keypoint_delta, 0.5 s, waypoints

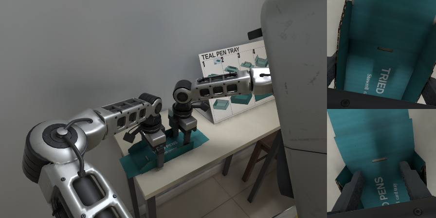R 60 510 523, 0 100 0, 52 0 -86, 55. L -45 517 460, 0 100 0, -51 0 86, 103. Base. Camera 529, -1 58 82, 100 1 0

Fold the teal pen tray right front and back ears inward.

R531501519503500495498500505 L499504499503499498498500505 B500500500
